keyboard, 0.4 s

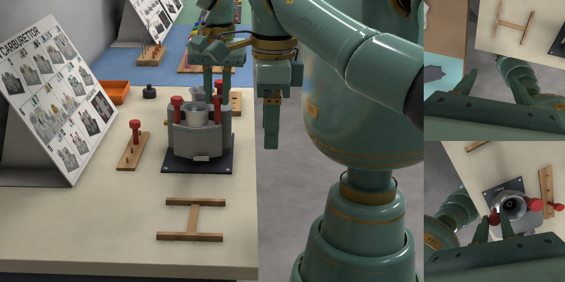R 9 376 1076, 0 100 0, -98 0 20, 24. L 90 335 802, 0 100 0, 6 0 100, 72. Base. Camera 529, 0 40 92, 100 1 0

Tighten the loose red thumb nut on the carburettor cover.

R> e3 x7
